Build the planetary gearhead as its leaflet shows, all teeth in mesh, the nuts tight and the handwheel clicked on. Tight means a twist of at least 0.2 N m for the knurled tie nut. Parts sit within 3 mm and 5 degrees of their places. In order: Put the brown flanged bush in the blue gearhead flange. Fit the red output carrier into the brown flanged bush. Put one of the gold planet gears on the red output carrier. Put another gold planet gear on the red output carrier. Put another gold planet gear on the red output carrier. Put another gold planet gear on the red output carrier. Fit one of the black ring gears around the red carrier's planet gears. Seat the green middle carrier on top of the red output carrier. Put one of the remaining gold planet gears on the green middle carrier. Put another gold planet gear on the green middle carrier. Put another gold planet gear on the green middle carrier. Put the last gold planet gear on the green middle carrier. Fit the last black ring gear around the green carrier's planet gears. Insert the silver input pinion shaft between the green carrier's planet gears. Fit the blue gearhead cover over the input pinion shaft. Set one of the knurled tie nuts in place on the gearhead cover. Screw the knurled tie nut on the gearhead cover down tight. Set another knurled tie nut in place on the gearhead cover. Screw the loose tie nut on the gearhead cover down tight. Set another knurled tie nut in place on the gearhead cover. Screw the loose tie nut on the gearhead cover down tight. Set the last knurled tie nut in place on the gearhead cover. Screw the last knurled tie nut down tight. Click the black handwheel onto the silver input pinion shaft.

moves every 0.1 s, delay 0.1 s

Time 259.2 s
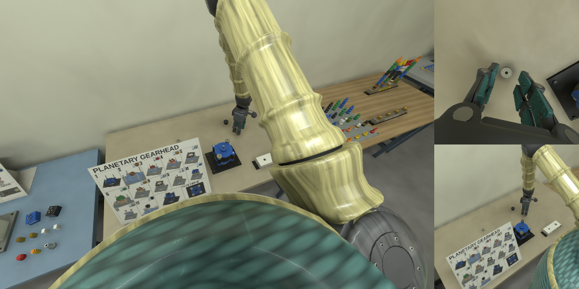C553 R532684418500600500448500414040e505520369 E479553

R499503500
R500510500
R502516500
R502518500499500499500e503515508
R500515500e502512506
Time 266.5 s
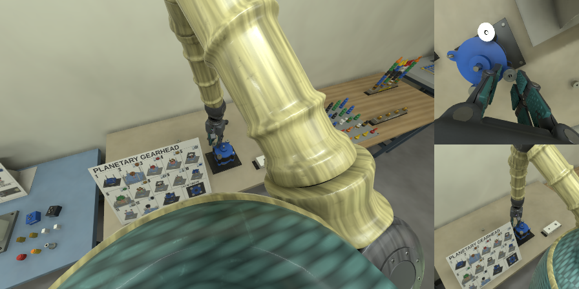C553 R498667381500600499408501540029e484497341 E479553

R491500492
R489500482
R488500477
R489499477e504492495
R496499483e509493500
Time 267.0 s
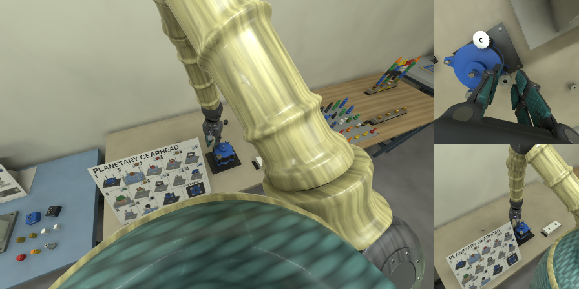C553 R495667376501600499408501540029e480496338 E479553

R504500494e510496504
R510500507e508501507
R511500519e504505508
R513500524e501507508
R512500523e500507507
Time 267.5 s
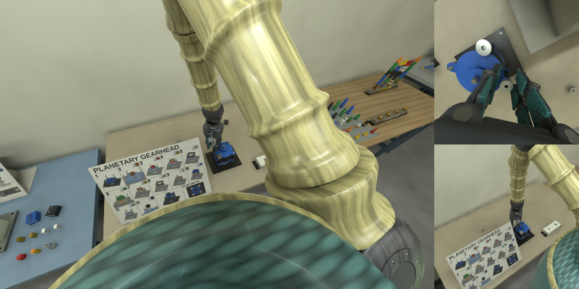C553 R496667376500600499408501540029e484495340 E479553

R504500516e495507502
R496500506e491505497
R491500492e491500493
R489500481e495496492
R488500476e498494492
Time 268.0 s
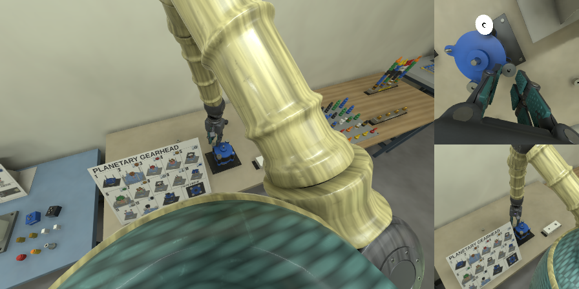C553 R497667381501600499408501540029e482497340 E479553

R489500477e500493493
R496500483e505494499
R504500493e510496505
R510500508
R512500519
